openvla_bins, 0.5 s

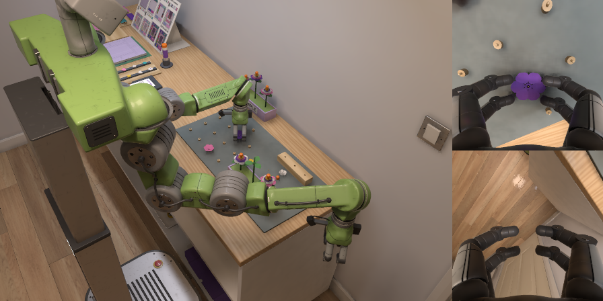R 308 292 1164, 0 72 69, 19 -68 71, 24, tips 19 -20 130, 18 20 131, -18 20 130, -18 -20 130. L 58 -67 1747, 0 72 69, 3 -69 72, 42, tips 18 29 130, 18 -29 131, -18 -29 131, -18 29 130. Base. Camera 1180, 0 -72 -69

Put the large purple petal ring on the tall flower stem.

128 128 128 128 128 128 48 128 128 128 128 128 128 128 128 128 128 128 128 128 128 130 128 128 128 83 128 127 128 128 128 128 128 128 128 128 128 128 128 128 128
